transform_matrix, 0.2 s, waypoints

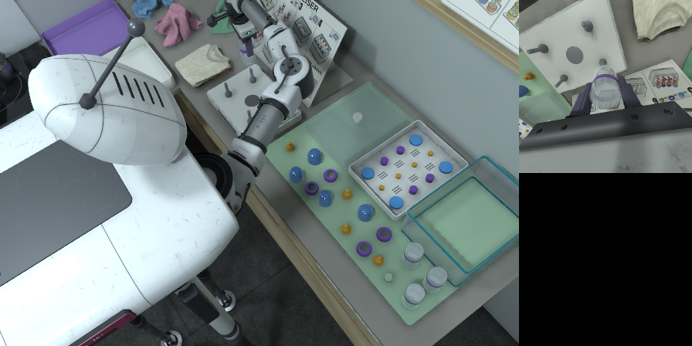R 626 503 199, 1 1 -100, 15 99 1, 45. Base. Camera 175 -487 1261, 19 47 -86, 83 -55 -12
matrix: -0.988 0.153 0.005 0.626 0.153 0.988 0.007 0.503 -0.004 0.007 -1.000 0.199; gripper: 0.045
base: 0.000 0.000 0.000

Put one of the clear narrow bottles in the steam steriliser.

matrix: -0.988 0.153 0.005 0.623 0.153 0.988 0.007 0.496 -0.004 0.008 -1.000 0.170; gripper: 0.035
